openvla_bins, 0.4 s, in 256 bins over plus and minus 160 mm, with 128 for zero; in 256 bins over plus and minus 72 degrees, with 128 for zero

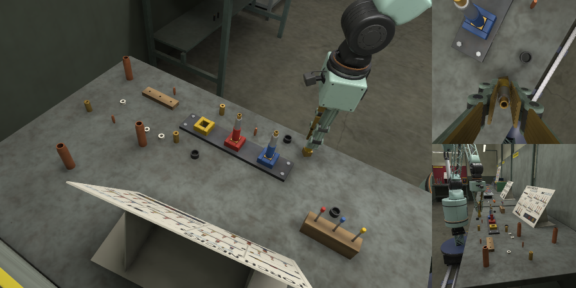R 279 -16 856, -6 64 76, 21 -74 64, 21. Base. Camera 699, 6 -64 -76

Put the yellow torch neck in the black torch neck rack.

129 120 119 128 128 128 2 128 128 128
